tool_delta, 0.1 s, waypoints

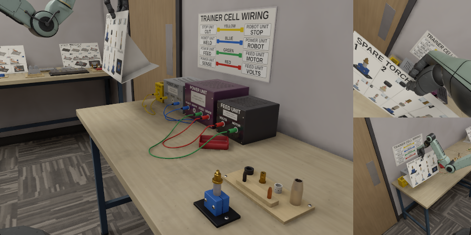R -288 -57 1370, 0 100 1, 85 0 52, 0, tips 20 46 148, 29 63 149, 5 62 150, -16 60 145. Base. Camera 430, 0 32 95, 100 1 0

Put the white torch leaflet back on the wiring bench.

R499501500500500500501t500527489i498487494m501494497r501498499 B499500500
